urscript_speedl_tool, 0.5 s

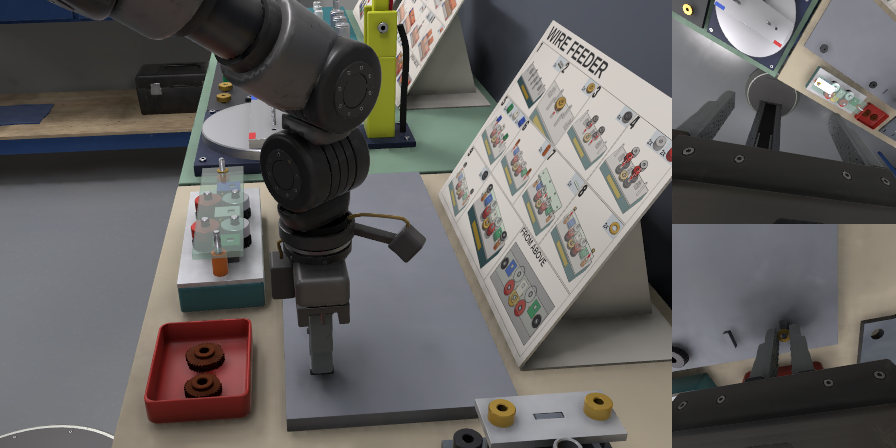R -23 464 600, 0 100 0, 10 0 -99, 14. L -175 57 1117, 0 100 0, 38 0 -93, 110. Camera 504, -1 47 88, 100 2 0

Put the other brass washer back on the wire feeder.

speedl(in_tool([-0.027, -0.044, -0.099, 0.00, 0.00, 0.00]), a=5) # right
rq_move(228) # right
speedl(in_tool([0.000, 0.000, 0.000, 0.00, 0.00, 0.00]), a=5) # left
rq_move(0) # left
